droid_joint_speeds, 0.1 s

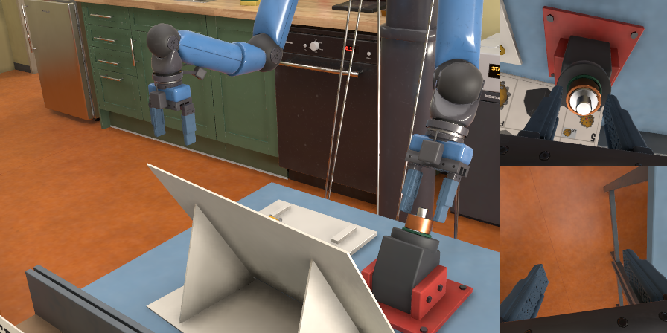R joints 6 20 93 0 -113 -6, 543 -261 929, 0 0 -100, 0 100 0, 94. L joints 25 11 101 12 -85 -23, 568 387 931, 50 0 -87, 1 100 0, 52. Torso joints 725. Camera 1464 814 1449, -68 -62 -40, -65 75 -6

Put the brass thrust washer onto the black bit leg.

[0.00, 0.00, 0.00, 0.00, 0.00, 0.00, 0.00, 0.01, 0.00, 0.05, 0.00, -0.05, 0.00, 0.45, 0.000]
